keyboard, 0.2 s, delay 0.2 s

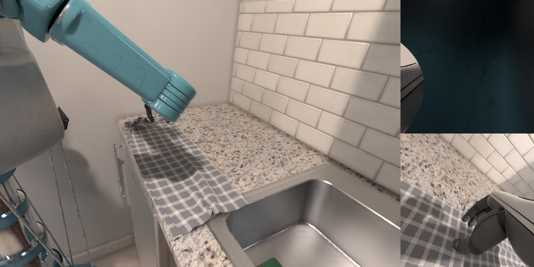R -131 312 712, 0 100 0, 98 1 19, 39, tips 15 20 124, 21 74 126, 4 74 125. L -484 361 672, 15 98 10, -83 18 -53, 10, tips 15 -34 124, 21 -59 125, 4 -60 125. Camera 1324, 2 46 89, 100 -5 0

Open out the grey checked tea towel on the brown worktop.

R> a12 w23 e1
